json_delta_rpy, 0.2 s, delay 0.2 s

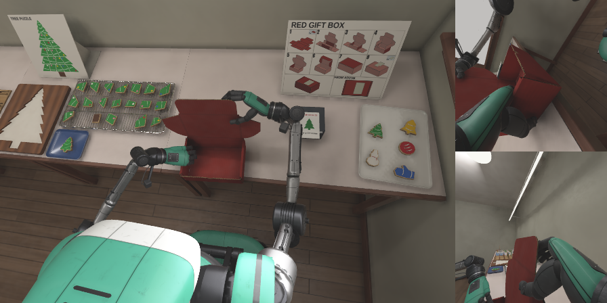R 572 -68 1040, -23 88 -42, 52 48 71, 54, tips 15 13 124, 21 81 125, 4 81 125, -13 82 122, -27 84 109. L 473 116 822, 44 -4 -90, 3 100 -3, 3, tips 14 -40 123, 20 -58 124, 3 -58 125, -13 -58 121, -27 -58 109. Base. Camera 149 -210 1764, 36 16 -92, 13 -98 -12

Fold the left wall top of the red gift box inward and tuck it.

{"right": {"position": {"x": -1.3, "y": 0.5, "z": 1.0}, "rotation": {"roll": -0.7, "pitch": -6.4, "yaw": 0.0}}, "left": {"grip": 0.00}}
